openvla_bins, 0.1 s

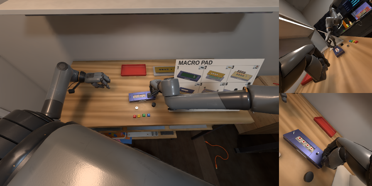R 88 1 667, 1 56 83, -25 -80 54, 9, tips 17 34 124, 25 60 125, 6 59 124, -14 42 57. L -195 -40 667, 53 42 74, -84 38 39, 0, tips 23 -44 81, 23 -47 124, 6 -44 75, -13 -41 67. Head 22 56. Camera 597, 0 -56 -83

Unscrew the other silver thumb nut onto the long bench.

128 128 128 128 128 128 30 128 126 128 128 129 128 128 129 128 128 128 128 128 128 128 128 128 128 0 128 128 128 128 128 128 128 128 128 128 128 128 128 128
